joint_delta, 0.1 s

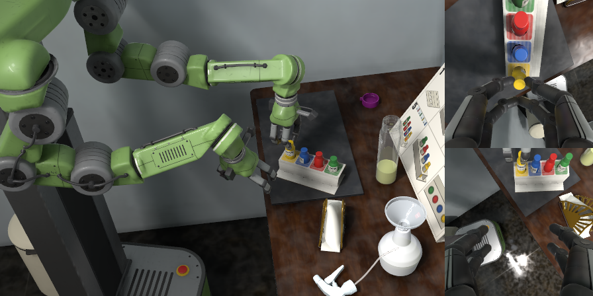R joints -17 -36 94 47 54 -112 75, 461 1 168, 12 35 -93, 95 -32 0, 100, tips 18 -58 146, 18 58 146, -18 58 147, -18 -58 147. L joints 2 -7 80 21 42 -119 111, 527 207 104, -5 -3 -100, -31 -95 4, 13, tips 18 15 146, 18 -14 146, -18 -6 143, -18 6 143. Torso joints 719. Base. Camera 734 -1068 1358, -21 68 -70, 98 19 -11

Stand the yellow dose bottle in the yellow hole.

R500500500500500500500501i500500500m500500500r500500500 L500500487504491516491487t500490496i500515493m500505497r500494497
